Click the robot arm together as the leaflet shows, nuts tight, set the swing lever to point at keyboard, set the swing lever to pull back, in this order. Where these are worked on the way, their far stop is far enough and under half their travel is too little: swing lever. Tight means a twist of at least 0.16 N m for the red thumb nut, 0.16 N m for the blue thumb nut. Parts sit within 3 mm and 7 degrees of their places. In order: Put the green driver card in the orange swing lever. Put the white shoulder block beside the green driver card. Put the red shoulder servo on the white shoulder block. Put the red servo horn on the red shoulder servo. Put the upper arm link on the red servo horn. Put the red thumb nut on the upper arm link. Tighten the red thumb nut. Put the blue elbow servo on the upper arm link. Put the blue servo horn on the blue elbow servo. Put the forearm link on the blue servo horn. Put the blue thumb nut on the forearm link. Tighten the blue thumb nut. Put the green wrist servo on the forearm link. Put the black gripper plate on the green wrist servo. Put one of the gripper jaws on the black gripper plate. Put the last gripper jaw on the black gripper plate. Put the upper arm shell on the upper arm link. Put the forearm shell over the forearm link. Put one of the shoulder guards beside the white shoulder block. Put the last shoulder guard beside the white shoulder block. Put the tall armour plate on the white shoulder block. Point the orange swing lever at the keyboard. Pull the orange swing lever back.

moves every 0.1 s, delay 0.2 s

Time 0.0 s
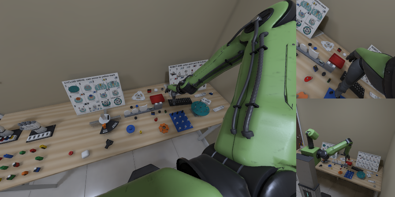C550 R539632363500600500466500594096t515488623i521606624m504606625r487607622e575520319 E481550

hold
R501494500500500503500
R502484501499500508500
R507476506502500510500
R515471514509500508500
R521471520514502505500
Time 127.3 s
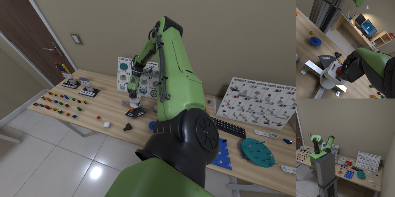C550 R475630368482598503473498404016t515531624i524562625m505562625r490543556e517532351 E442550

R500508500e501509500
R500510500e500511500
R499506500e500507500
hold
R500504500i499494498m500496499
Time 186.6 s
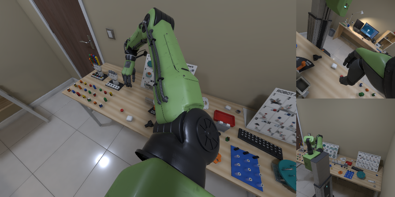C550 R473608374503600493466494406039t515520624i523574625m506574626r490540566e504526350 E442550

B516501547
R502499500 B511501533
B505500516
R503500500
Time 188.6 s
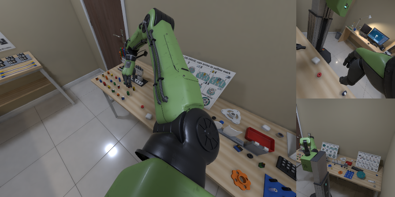C550 R473608374503600493466494406039t515520624i523574625m506574626r490540566e509526349 E442550

R505511500500507499500t500503500i500499500m500498499
R509521500500514498500t501507499i500497500m500496499r500501498
R512526499500518497500t500502500i500499500m500499500r500501500
R513526498499519497500t500498500
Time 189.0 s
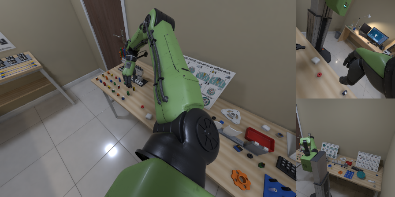C550 R475611374503600493460495408037t515522624i523573625m506572625r490540566e512528350 E442550

R512526497499519498500r500500501
R511525495499518498500t500498500
R510524495498518497500
R510524494498518497500
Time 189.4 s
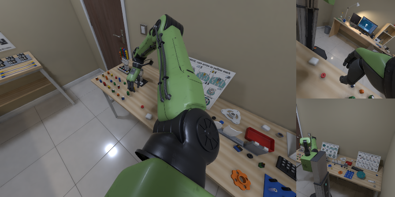C550 R480622373505599490437495423036t515521624i523573625m506572625r490541566e521532352 E442550

R509523493498519498500
R508522493497519498500
R508521492497518498500
R507521491497518498500
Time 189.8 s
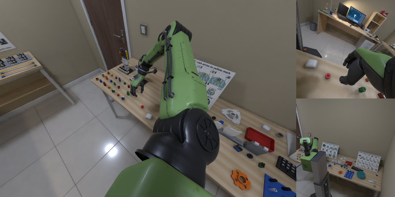C550 R484632370505599486418496443036t515521624i523573625m506572625r490541566e530537352 E442550

R506521490496518498500
R506520490496518498500
R506519490496518498500
R505519490497517498500
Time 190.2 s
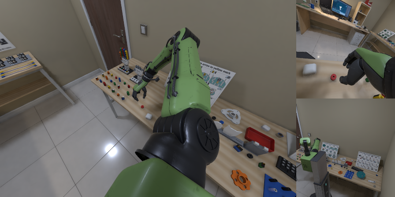C550 R487640366504598479406496466036t515521624i523573625m506572625r490541566e538542351 E442550

R503519491502513499500
R502518494506508500500
R501511497505504500500
R500505499
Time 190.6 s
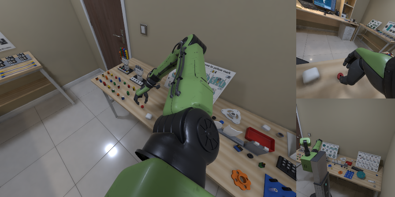C550 R489649362501598478401498487036t515521624i523573625m506572625r490541566e545546350 E442550

hold
hold
R500507499505500500500
R500513498510501500500
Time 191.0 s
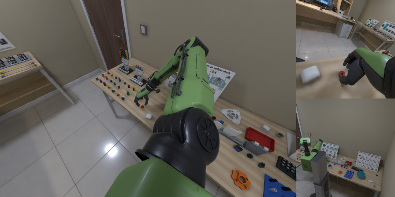C550 R489651362500598481401498489036t515521624i523573625m506572625r490541566e546547349 E442550

R500516496513501500500
R500514497514501501500
R500509498510500500500
hold
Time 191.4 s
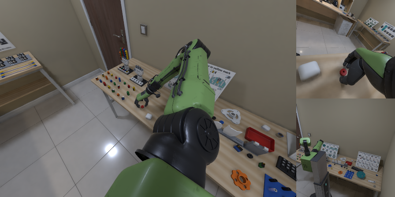C550 R489657362500600497400500490036t515521624i523573625m506572625r490541566e549549348 E442550

hold
hold
Rt500504500i500496500m500495500
hold
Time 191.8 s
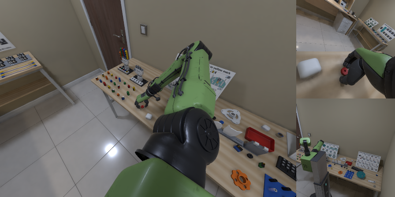C550 R489657362500600501400501490036t515521624i523573625m506572625r490541566e550550348 E442550

Rt500504500i500496500m500495500
Rt500504500i500496500m500495500
Ri500496500m500495500
Rt500503500i500496500m500495500
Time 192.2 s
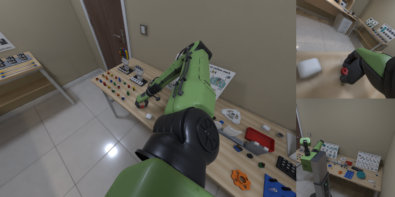C550 R489657362500600501400500490026t515526624i523568625m506566625r490541566e550550348 E442550

Rt500504500i500496500m500495500
Rt500499500i500496500m500500499
Ri500496500m500501499
Rt500503499i501500500m500498499
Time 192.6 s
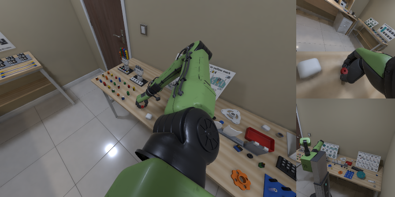C550 R489657362500600501400500490021t515527625i523563625m507562626r490541566e550550348 E442550

Rt500509498i500499499m500495499r500500499
Rr500500497
Rt500506499
Rt500507499i499498500r500500497
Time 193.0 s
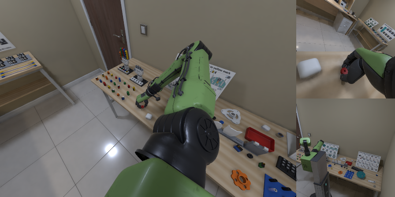C550 R489657362500600501400500490019t515528624i524563625m507562625r490541565e550550348 E442550

Ri499497499m499495498r500500497
Rt501508498
Rt501509498i500496499r500500497
R499497501497500501500
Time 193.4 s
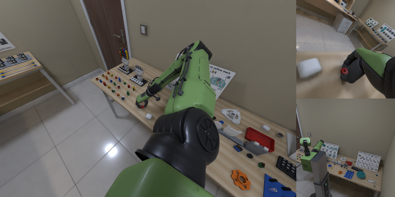C550 R489657362500600501400500490019t515528624i523563625m506561625r490541561e550550348 E442550

R499492502491500500500r500501497
R499486503486499500500i499496499m500495498
R500483503484499499500t500509498r500501498
R500485501488499499500t500510497r500501498
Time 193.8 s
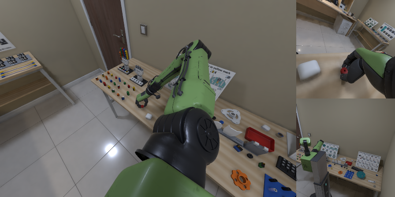C550 R489654362500600490401499490018t516529624i524563625m506561625r490542558e547548349 E442550

R500491500m500494498
R501497499498500500500i499495498r500501499
hold
R500501500
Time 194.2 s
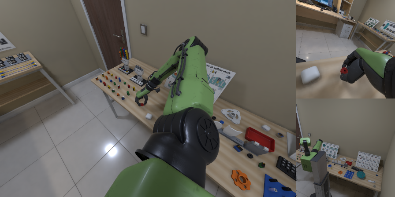C550 R489650362501598479401499489018t516529624i523563625m506561625r490543556e545546350 E442550

Rt500511498
Rt500511497
R496497498
R490493496500499500500
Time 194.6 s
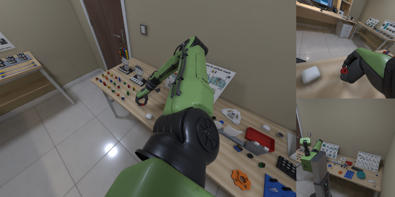C550 R489650362501598478401499489018t515529624i523562625m506561625r490543555e545546350 E442550

R482487492499498501500
R475482488498498501500
R471477483497497501500
R469474480496496500500
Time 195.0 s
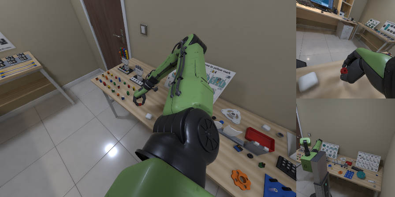C550 R482645359501597477401497487018t515529624i523562625m506561625r490543555e542543350 E442550

R469472478496496500500
R471472477497496500500
R474472477497497500500
R478474476497497499500
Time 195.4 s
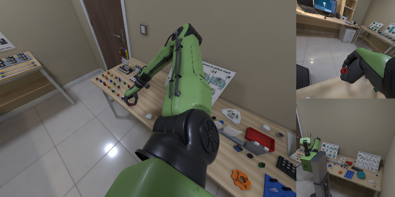C550 R470634350502596472402497481018t515529624i523562625m506561625r490543555e534535351 E442550

R485481481
R493491491499499500500
hold
hold
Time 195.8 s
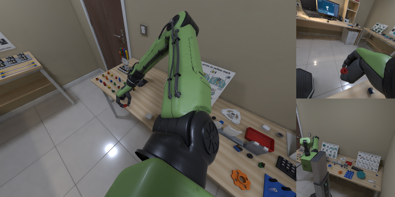C550 R463627343504595470402498478018t515529624i523562625m506561625r490543555e530528350 E442550

hold
hold
R500499500
R500495500m500493497e500496500
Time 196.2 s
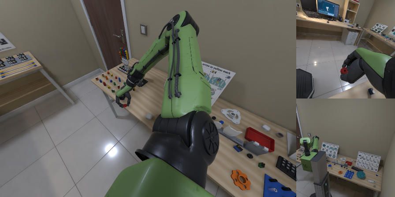C550 R463627343504595470402497478018t515529624i523562625m506561625r490543555e530529350 E442550

R500489500e500489500
R500482499e500482500
R500475499e500478500
R500470499e500475500
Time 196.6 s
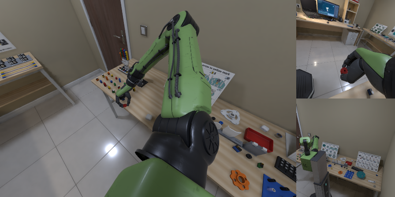C550 R463627343504595470402497478018t515529624i523562625m506560625r490543555e530529350 E442550

R501472500e500475500
R502474500e500477500
R502476499e500477500
R502475499e500477500
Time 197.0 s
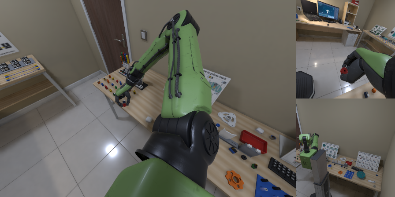C550 R463625343504595469403497478018t515529624i523562625m506560625r490543555e530528350 E442550

R502475499e500477500
R502476499e500477500
R502479499e500478500
R502485499e500482500
